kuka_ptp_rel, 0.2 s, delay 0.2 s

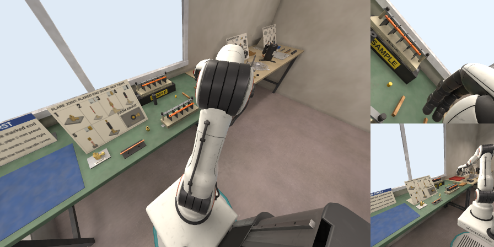R joints 60 13 93 38 54 -107, 511 -493 227, 22 -24 -95, 98 2 22, 32, tips 21 39 177, 33 93 178, 9 93 178, -14 57 94, -30 55 85. Torso joints 384. Base. Head -41 48. Camera 0 103 669, 50 -44 -74, -66 -76 0

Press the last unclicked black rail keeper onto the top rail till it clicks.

PTP_REL {A1 0.18, A2 0.14, A3 -0.09, A4 0.37, A5 0.08, A6 -0.32}
GRIP(32.6)
